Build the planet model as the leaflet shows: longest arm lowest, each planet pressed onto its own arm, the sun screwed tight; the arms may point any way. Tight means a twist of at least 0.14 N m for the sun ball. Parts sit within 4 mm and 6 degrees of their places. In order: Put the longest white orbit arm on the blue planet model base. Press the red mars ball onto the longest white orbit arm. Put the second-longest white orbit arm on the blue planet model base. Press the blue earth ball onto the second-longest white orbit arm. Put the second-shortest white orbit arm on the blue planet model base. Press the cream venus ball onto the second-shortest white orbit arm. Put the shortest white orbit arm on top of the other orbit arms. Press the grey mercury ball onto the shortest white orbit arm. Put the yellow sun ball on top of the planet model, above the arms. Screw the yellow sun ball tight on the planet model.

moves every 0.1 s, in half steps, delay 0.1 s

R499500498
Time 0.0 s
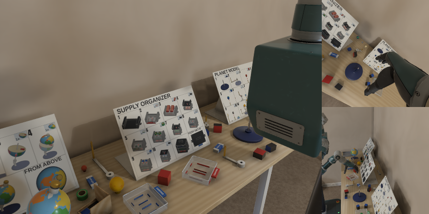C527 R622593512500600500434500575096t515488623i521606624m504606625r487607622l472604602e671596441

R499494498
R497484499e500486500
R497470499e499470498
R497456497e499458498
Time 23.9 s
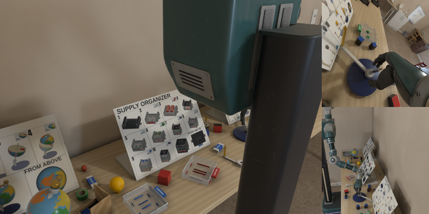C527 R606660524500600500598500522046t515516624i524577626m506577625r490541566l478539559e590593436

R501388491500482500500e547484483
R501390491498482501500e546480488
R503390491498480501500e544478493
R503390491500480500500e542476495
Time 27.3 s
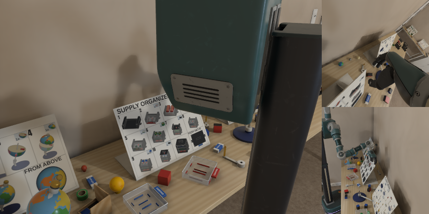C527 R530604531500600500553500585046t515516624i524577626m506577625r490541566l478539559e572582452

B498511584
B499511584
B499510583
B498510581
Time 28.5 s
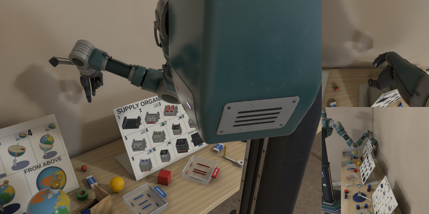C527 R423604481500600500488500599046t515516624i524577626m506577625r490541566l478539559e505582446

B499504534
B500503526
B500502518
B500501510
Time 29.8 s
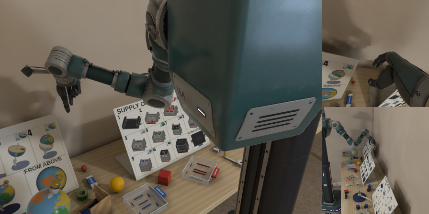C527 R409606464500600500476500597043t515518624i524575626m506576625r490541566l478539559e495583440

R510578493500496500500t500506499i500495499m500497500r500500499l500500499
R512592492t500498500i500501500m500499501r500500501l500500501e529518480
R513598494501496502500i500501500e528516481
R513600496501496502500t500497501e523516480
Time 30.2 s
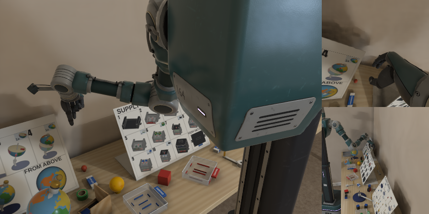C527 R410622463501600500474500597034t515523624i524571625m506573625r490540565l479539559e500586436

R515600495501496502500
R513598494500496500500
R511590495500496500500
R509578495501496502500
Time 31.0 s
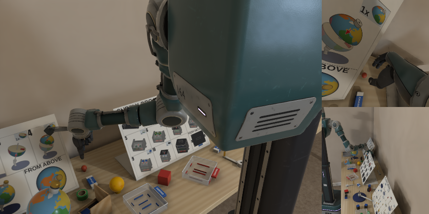C527 R414658462500600500469500595038t515520625i524573625m506573625r490540566l479539560e504593427

R502508499
hold
hold
hold
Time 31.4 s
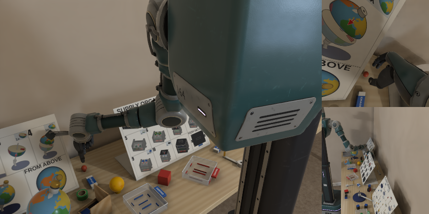C527 R414661462500600500469500595038t515520625i524573625m506573625r490540566l479539560e503593427

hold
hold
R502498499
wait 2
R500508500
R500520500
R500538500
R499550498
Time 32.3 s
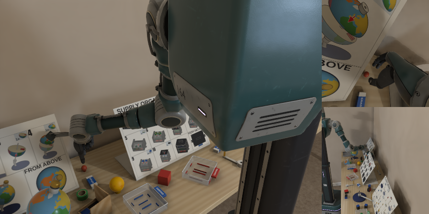C527 R414663462500600500469500595038t515520625i524573625m506573625r490540566l479539560e502593426

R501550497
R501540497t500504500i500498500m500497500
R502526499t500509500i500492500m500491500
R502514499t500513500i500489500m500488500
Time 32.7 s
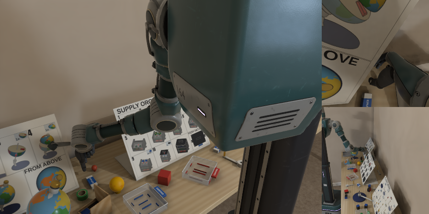C527 R414674462500600500469500595037t515521625i524573625m506573625r490540566l479539560e499595423

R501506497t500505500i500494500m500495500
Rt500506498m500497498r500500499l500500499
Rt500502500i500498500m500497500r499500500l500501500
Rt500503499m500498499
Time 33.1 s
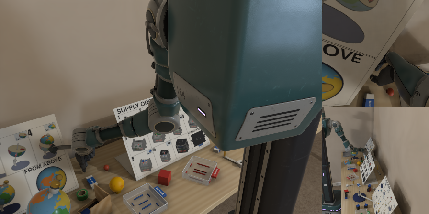C527 R413676462500600500469500595018t515531624i524564625m506563625r490540566l479539560e498595422

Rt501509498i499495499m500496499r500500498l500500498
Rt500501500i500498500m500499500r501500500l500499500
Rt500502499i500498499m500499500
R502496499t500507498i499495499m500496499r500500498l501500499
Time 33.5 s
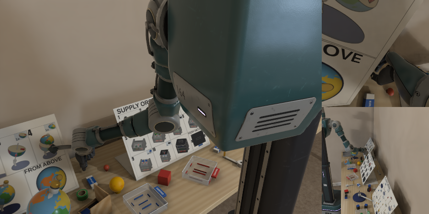C527 R413676462500600500469500595007t516538623i523560625m506559624r490540565l478539558e498595422

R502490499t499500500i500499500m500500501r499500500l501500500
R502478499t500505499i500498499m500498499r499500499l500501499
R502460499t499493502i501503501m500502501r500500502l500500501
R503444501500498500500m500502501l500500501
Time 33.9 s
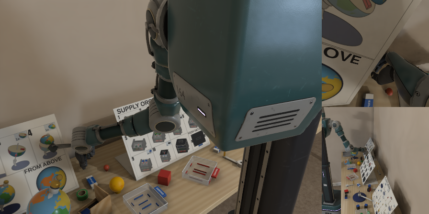C527 R413674462500600500469500595003t515540622i523557624m506558624r490540565l479539559e499595423

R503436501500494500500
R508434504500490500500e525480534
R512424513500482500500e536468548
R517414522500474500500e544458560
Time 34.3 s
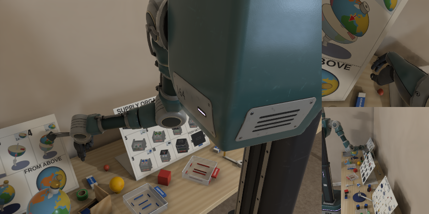C527 R414661463500600500465500594011t515534624i524560625m506560625r490540566l479539559e504592428

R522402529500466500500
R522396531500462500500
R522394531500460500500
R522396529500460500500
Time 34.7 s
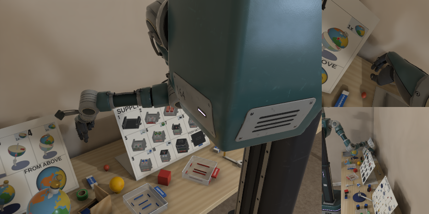C527 R418641469500600500445500583011t515534624i524560625m506560625r490540566l479539560e515581441

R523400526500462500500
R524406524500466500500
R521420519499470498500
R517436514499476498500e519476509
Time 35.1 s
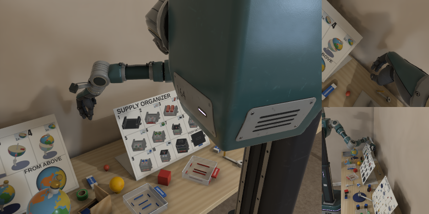C527 R423619475500600501424499565011t515534624i524560625m506560625r490540566l479539560e525566451

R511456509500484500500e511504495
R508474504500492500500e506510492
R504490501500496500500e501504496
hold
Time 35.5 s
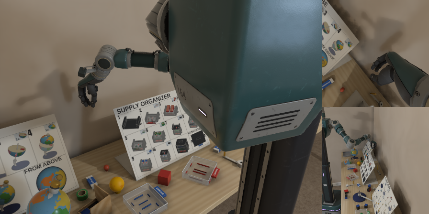C527 R426609477500600501416500554011t515534624i524560625m506560625r490540566l479539560e529563451

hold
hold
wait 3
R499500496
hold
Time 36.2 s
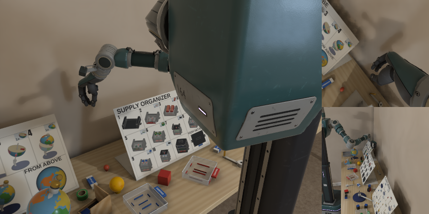C527 R426609478500600500415500553011t515534624i524560625m506560625r490540566l479539560e529564451

hold
hold
R501508496500504500500t500494500i500506500m500506500
R501520491500508500500t500488500i500512500m500512500
R504540486500514500500t500488500i500512500m500512500
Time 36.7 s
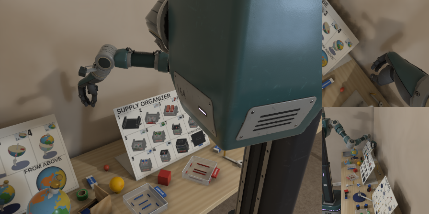C527 R426610477500600500416500554014t515532624i524561625m506561625r490540566l479539560e529564451

R504558480500522500500
R504576474500528500500
R503588468500532500500
R502592466500534500500
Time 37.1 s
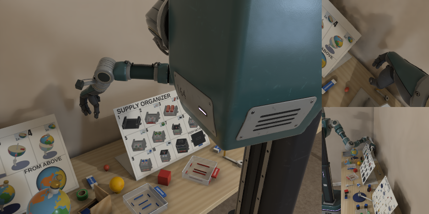C527 R426622474500600500425500566037t514521624i524573625m506573625r490540566l479539560e528572445

R504592467500536500500
R512588471500536500500e482556443
R523584472502534499500e488548443
R532574475502532499500e497540442
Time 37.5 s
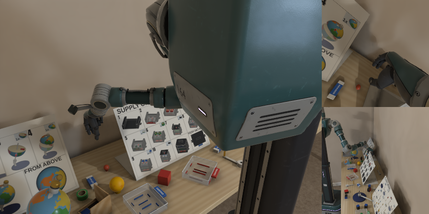C527 R428642467500600499445501584038t514521624i524573625m506573625r490540566l479539560e524586433

R537564476500530500500e502532447
R534552481500524500500
R529542487500516500500
R519530494500510500500
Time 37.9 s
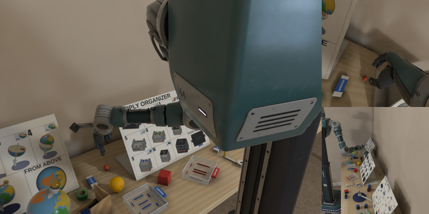C527 R434656463500600500464500593038t514521624i524573625m506573625r490540566l479539560e525593421

R508518498
R504508499
R502502499
hold
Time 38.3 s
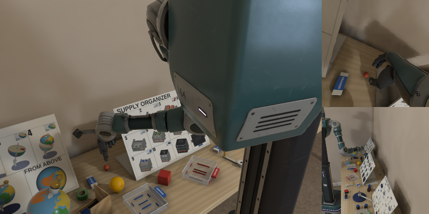C527 R437661462500600500468500595038t514521624i524573625m506573625r490540566l479539560e525594418

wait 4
R499498498
hold
hold
hold
R499510498
R499522498
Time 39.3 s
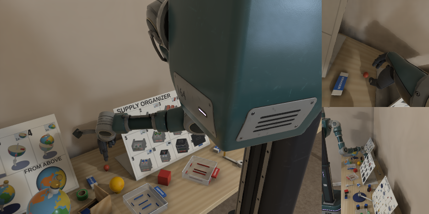C527 R437661462500600500468500595038t514521624i524573625m506573625r490540566l479539560e525594418

R499540496
R498552494
R500550494
R501542496t501503500i500497500m500497500
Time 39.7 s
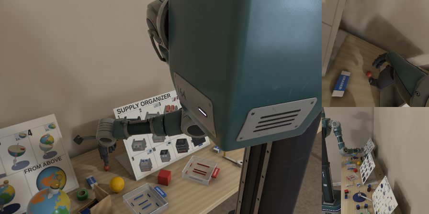C527 R437669462500600500468500595038t514521624i524573625m506573625r490540566l479539560e522596416

R501528497t501508500i500492500m500491500
R499516498t500512500i500488500m500488500
R502506499502500499500t500508500i500492500m500496500
R502502499t500504499i499498499m500498499r500500499
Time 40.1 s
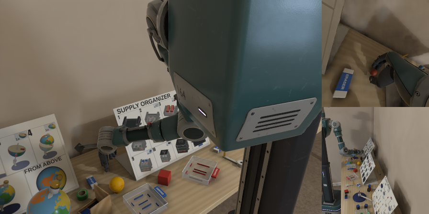C527 R436675462500600500468500595023t515528624i524565625m506565626r490540566l479539560e520597415

R501500497t501510497i499496498m500494497r500500497l500500498
Rt502517494i499492497m500490496l501500497
Rt501516495r500500497
Rt501516495m499490496r500500497l501501497
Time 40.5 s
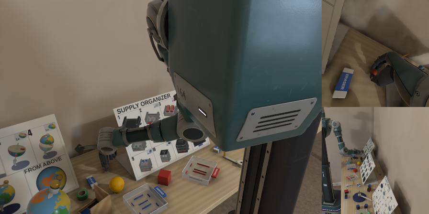C527 R437676462500600500468500595016t516532623i524562624m507563625r490540564l479539558e520598414

Rr500500497
Ri498493498r500500497l500500498
R501492497r500500497l500500498
R501482497
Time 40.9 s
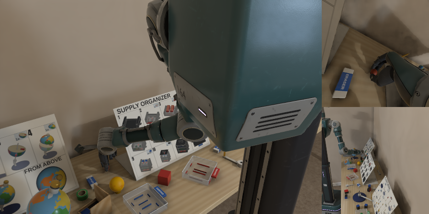C527 R437676462500600500468500595015t516532623i524561624m506563625r490540560l479540555e520598414

R502468499t500513496i499494498m500492497r500501498l500501498e510492513
R502456499t500510497i500495499m500493498l500501498e514488519
R498448501500498500500r499501498
R494446502500496500500r499501499l500501499
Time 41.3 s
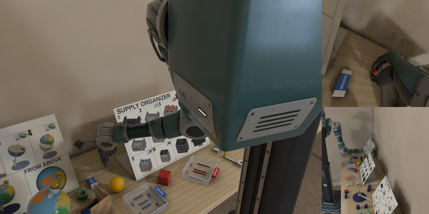C527 R437669462500600500468500595015t515532624i523561625m506563625r491541558l479540552e522596416

R485440507500488500500
R476434512500480500500
R471424520500472500500i499496499r500502499
R468414525500468500500
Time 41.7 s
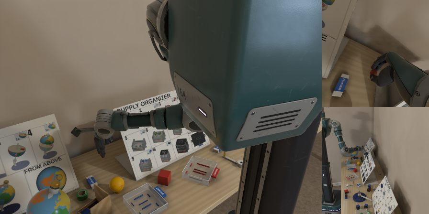C527 R434657463500600500460500592015t515532624i524561625m506563625r490542556l478541551e524593422

R470408526500466500500t500512497e503446577
R475408529500464500500i499495498m500492497
R480408531498464501500t500513496i499494498m500491497
R487408533498466501500
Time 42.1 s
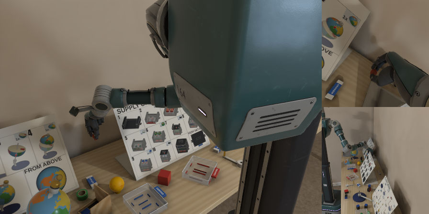C527 R427638469500600501439500579015t515532624i523561625m506563625r490543556l478542551e525582437

R497412532500468500500t499512497m500492497
R504420532500470500500
R510434526500476500500
R511448522500482500500t500513496i500496499
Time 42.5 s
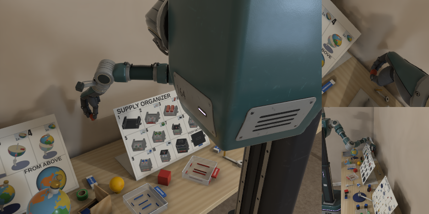C527 R426620477500600500421500562015t514531624i523560625m506563626r490543556l478542551e528568448

R510466513500490500500
R509480508500494500500e504496501
R505490503
hold
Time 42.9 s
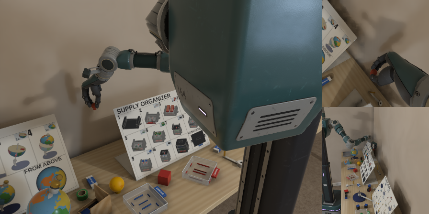C527 R428611481500600500416500554015t514532624i524560625m507563626r490543556l478542551e531563451

hold
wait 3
R501500496
hold
hold
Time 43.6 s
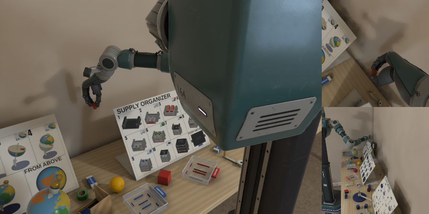C527 R428611481500600500416500554015t514532624i524560625m507563626r490543556l478542551e531564450

R499500498t501513496m499491496
hold
hold
B499497494
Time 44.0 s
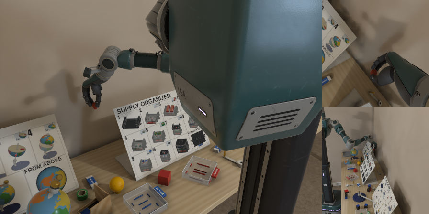C527 R428611481500600500416500554015t515532624i524560625m506563625r490543556l478542551e531564450

B498493483
B496488470
B493483459
B491478449
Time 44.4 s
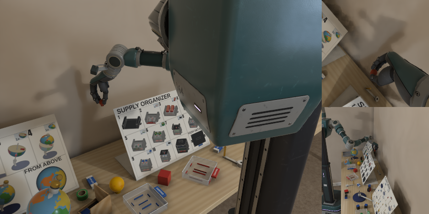C527 R436611490500600500419500559015t515532624i524560625m506563625r490543556l478542551e535564453

B490474441
B489471433
B488469427
B487468423
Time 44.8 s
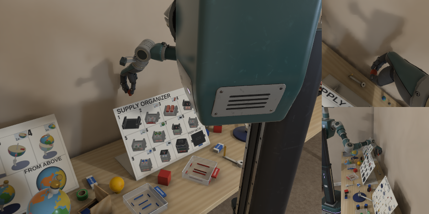C527 R466612517500600500431500573015t515532624i524560625m506563625r490543556l478542551e554564462

B486468422
B486468422
B487468424
B488470427
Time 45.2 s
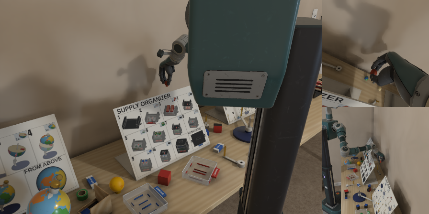C527 R509611543500600500450500587015t515532624i524560625m506563625r490543556l478542551e582564468

B488472433
B490475441
B492479450
B494483460
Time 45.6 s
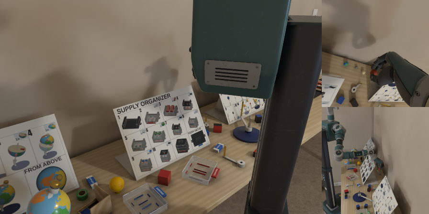C527 R549611556500600500468500595015t515532624i524560625m506563625r490543556l478542551e607564468

B495488471
B497493483
hold
hold
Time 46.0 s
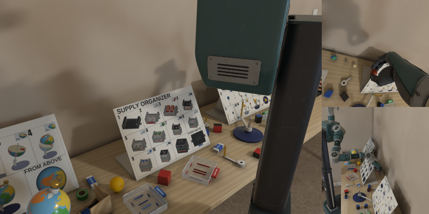C527 R565611558500600500475500597015t515532624i524560625m506563625r490543556l478542551e619564466

hold
hold
hold
hold
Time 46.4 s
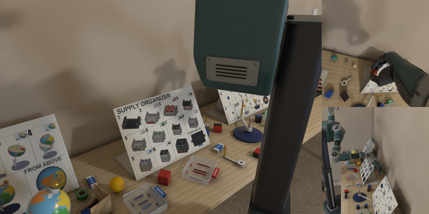C527 R564611558500600500475500597015t515532624i524560625m506563625r490543556l478542551e619564466

hold
hold
R508504500500496500500e499504496
R521512502500492500500e497510490
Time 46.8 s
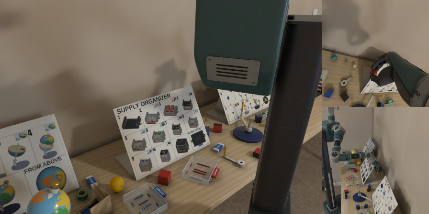C527 R564611558500600500475500597015t515532624i524560625m506563625r490543556l478542551e619564466

R547520502500486500500e500512481
R571528505500480500500e501514477
R592538505500474500500t501514495e504510478
R600544505500470500500t501516495i499496499m500490496e507498487
